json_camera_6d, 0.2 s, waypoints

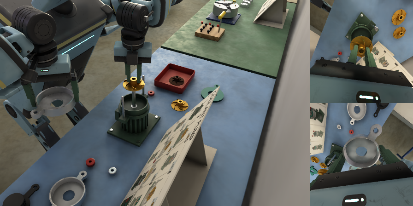R -268 -11 695, -3 76 65, -98 12 -18, 99. L -69 -81 846, -4 76 64, 100 4 1, 22. Base. Camera 707, 3 -76 -65
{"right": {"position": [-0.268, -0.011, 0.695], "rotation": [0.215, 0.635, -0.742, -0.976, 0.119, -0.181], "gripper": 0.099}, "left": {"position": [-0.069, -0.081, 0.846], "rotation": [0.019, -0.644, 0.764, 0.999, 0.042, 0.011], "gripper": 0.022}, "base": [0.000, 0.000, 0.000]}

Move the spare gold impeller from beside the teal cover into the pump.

{"right": {"position": [-0.268, -0.012, 0.695], "rotation": [0.215, 0.634, -0.743, -0.976, 0.119, -0.181], "gripper": 0.090}, "left": {"position": [-0.070, -0.075, 0.852], "rotation": [0.008, -0.644, 0.765, 0.999, 0.035, 0.019], "gripper": 0.000}, "base": [0.000, 0.000, 0.000]}
